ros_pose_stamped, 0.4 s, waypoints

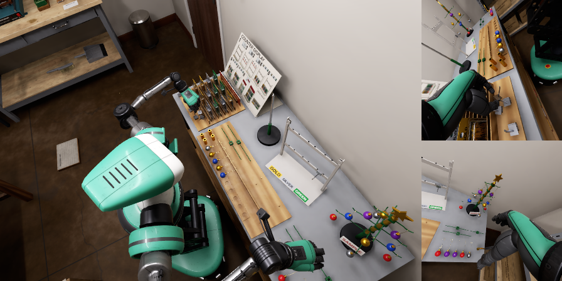R 506 -309 434, 0 0 -100, 100 0 0, 96, tips 15 -12 123, 21 106 124, 4 106 125, -13 107 122, -28 104 102. L 207 554 97, 5 1 -100, -56 83 -2, 9, tips 15 -29 124, 16 -63 125, 6 -44 75, -10 -40 66, -21 -39 60. Base. Camera 354 -392 1301, -5 51 -86, 98 -12 -13
right_pose: {position: {x: 0.5060, y: -0.3090, z: 0.4336}, orientation: {x: 0.707, y: 0.707, z: 0.001, w: 0.001}}
right_gripper: {position: 0.0960}
right_thumb: {thumb_x: 0.0149, thumb_y: -0.0120, thumb_z: 0.1231}
right_index: {index_x: 0.0211, index_y: 0.1056, index_z: 0.1242}
right_middle: {middle_x: 0.0039, middle_y: 0.1063, middle_z: 0.1253}
right_ring: {ring_x: -0.0125, ring_y: 0.1067, ring_z: 0.1216}
right_little: {little_x: -0.0282, little_y: 0.1044, little_z: 0.1022}
left_pose: {position: {x: 0.2066, y: 0.5537, z: 0.0971}, orientation: {x: -0.293, y: 0.956, z: -0.002, w: 0.028}}
left_gripper: {position: 0.0090}
left_thumb: {thumb_x: 0.0152, thumb_y: -0.0294, thumb_z: 0.1245}
left_index: {index_x: 0.0156, index_y: -0.0634, index_z: 0.1249}
left_middle: {middle_x: 0.0062, middle_y: -0.0436, middle_z: 0.0745}
left_ring: {ring_x: -0.0097, ring_y: -0.0403, ring_z: 0.0661}
left_little: {little_x: -0.0214, little_y: -0.0390, little_z: 0.0597}
base: {forward: 0.0000, left: 0.0000, turn_left: 0.000}

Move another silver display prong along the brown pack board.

right_pose: {position: {x: 0.5061, y: -0.3093, z: 0.4334}, orientation: {x: 0.707, y: 0.707, z: 0.001, w: 0.000}}
left_pose: {position: {x: 0.2080, y: 0.5582, z: 0.0633}, orientation: {x: -0.294, y: 0.956, z: -0.002, w: 0.024}}
left_gripper: {position: 0.0081}
left_thumb: {thumb_x: 0.0153, thumb_y: -0.0291, thumb_z: 0.1243}
left_index: {index_x: 0.0155, index_y: -0.0639, index_z: 0.1250}
left_middle: {middle_x: 0.0062, middle_y: -0.0435, middle_z: 0.0745}
left_ring: {ring_x: -0.0097, ring_y: -0.0403, ring_z: 0.0665}
left_little: {little_x: -0.0211, little_y: -0.0389, little_z: 0.0592}
